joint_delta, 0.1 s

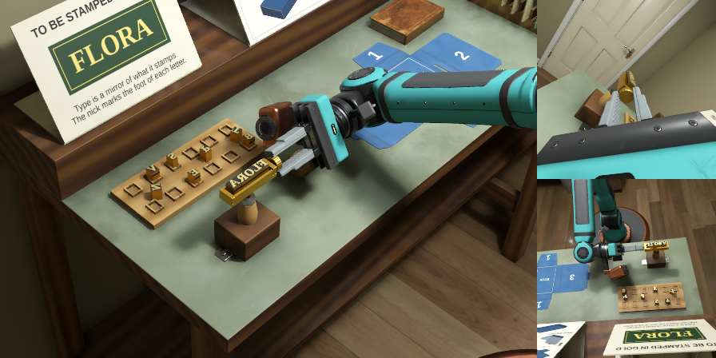R joints 24 -4 126 88 94 -1, 588 8 126, 34 94 0, 49 -18 86, 23. Base. Camera 218 947 1059, 27 -67 -69, -91 -41 3

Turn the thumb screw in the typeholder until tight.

R500499499498498448515 B500500500
